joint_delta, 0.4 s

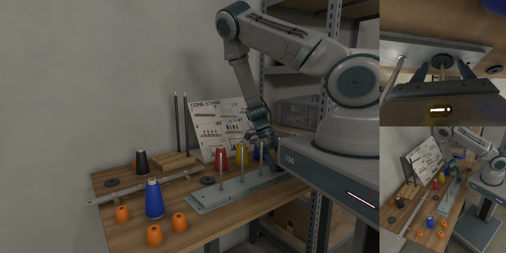R joints 53 55 -31 129 35 30 -55, 63 -278 35, -24 36 -90, -83 -55 0, 76. Torso joints 613. Base. Camera 534 410 392, -18 -96 -23, -98 20 -5

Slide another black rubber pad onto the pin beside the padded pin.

R480480478498484527515500 B500500500
